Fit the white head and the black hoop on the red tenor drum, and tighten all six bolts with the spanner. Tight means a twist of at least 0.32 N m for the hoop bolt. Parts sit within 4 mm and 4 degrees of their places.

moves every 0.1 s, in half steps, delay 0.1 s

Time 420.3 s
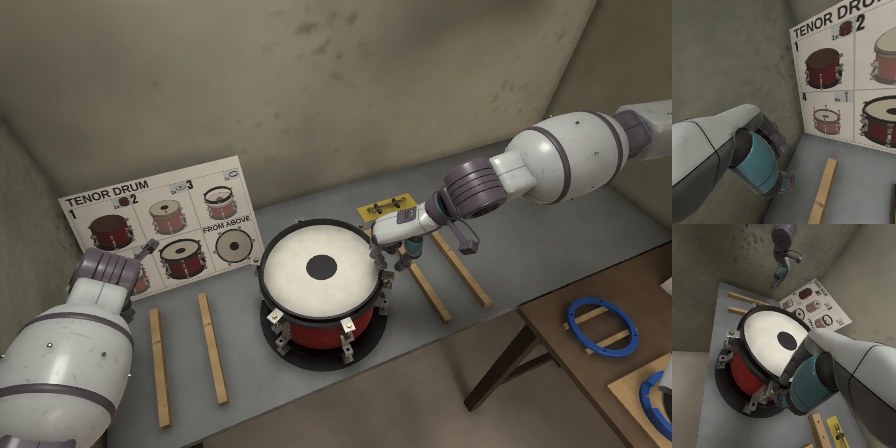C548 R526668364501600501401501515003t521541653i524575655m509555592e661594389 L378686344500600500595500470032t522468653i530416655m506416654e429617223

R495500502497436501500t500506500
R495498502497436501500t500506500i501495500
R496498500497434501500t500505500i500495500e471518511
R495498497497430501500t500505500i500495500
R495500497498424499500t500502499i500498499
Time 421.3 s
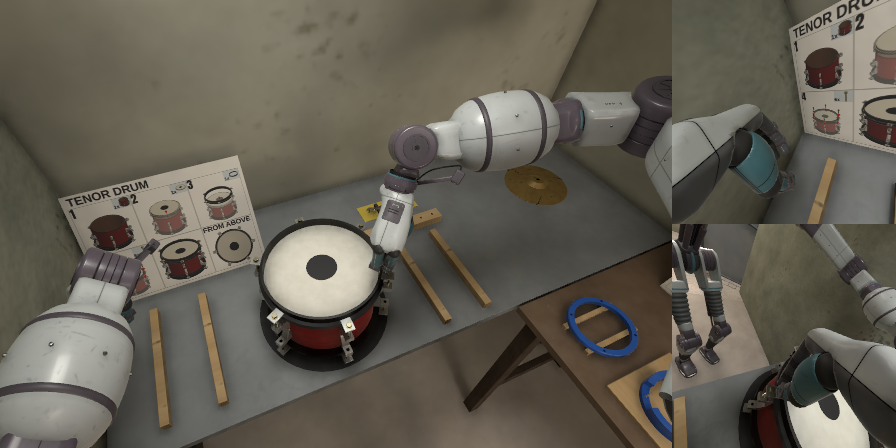C548 R524667364499600501458501409000t521551653i525566655m509554590e639598395 L378686344500600500595500470032t522468653i530416655m506416654e429617223

R499496488500382496500i502488496m500500496e374490505
R503498488502386496500i502489496m500500496e385480500
R502496492502418496500m500500496e418480497
R501498494502462496500m500500496
Ri502488496m500500497
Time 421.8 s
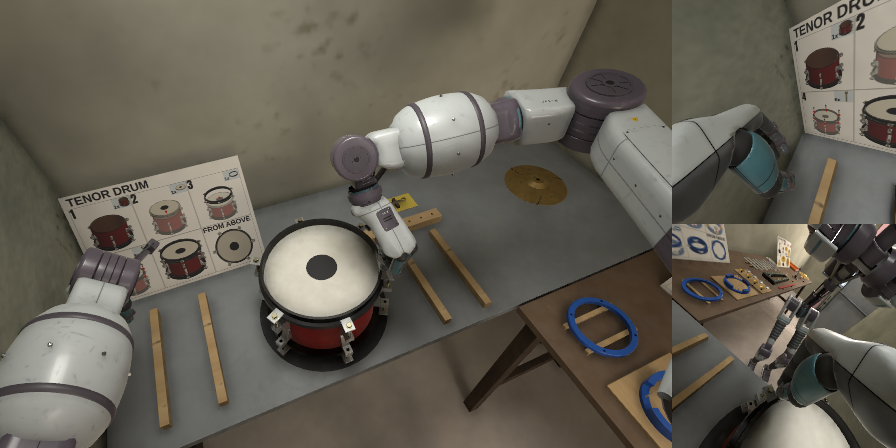C548 R524666361499600500559500420000t521551653i525565655m509554583e612596396 L378686344500600500595500470032t522468653i530416655m506416654e429618223

Rm500501497
hold
Ri502489496
Rt502511496m500501500
R505508504t501511496
